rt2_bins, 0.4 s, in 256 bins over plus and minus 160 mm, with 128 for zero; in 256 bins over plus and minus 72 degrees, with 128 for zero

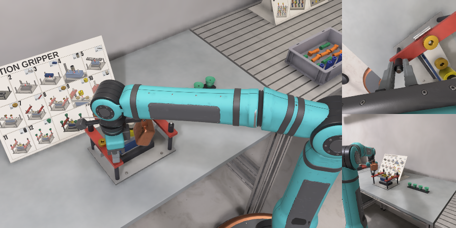R 467 368 125, 0 0 -100, 91 -41 0, 18. Base. Camera -172 696 1031, 54 -45 -72, -60 -80 4

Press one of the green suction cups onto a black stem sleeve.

0 128 128 128 128 128 128 188 128 128 128
